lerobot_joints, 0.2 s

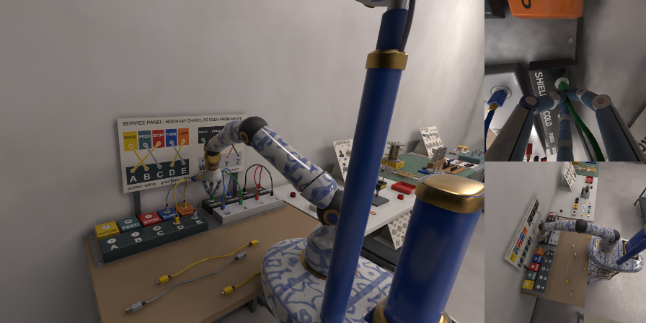R joints -20 54 -25 70 14 46 30, 699 23 90, 24 -14 -96, 82 -50 28, 3, tips 0 -7 146, 10 7 147, -8 5 147. Torso joints 578. Base. Camera -284 596 611, 76 -58 -30, -59 -81 6
{"j1.pos": -19.5, "j2.pos": 54.3, "j3.pos": -24.9, "j4.pos": 69.5, "j5.pos": 14.2, "j6.pos": 46.3, "j7.pos": 29.6, "grip.pos": 2, "thumb_x.pos": 0.0, "thumb_y.pos": -6.9, "thumb_z.pos": 145.6, "index_x.pos": 10.1, "index_y.pos": 6.7, "index_z.pos": 147.3, "middle_x.pos": -8.2, "middle_y.pos": 4.5, "middle_z.pos": 146.7, "t1.pos": 578.0, "forward.pos": 0.0, "left.pos": 0.0, "turn_left.pos": 0.0}

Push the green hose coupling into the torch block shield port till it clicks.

{"j1.pos": -19.5, "j2.pos": 55.5, "j3.pos": -24.6, "j4.pos": 69.8, "j5.pos": 14.4, "j6.pos": 45.4, "j7.pos": 29.7, "grip.pos": 0, "thumb_x.pos": 0.0, "thumb_y.pos": 1.1, "thumb_z.pos": 141.6, "index_x.pos": -3.9, "index_y.pos": -2.3, "index_z.pos": 139.3, "middle_x.pos": 4.8, "middle_y.pos": -2.5, "middle_z.pos": 138.7, "t1.pos": 577.1, "forward.pos": 0.0, "left.pos": 0.0, "turn_left.pos": 0.0}
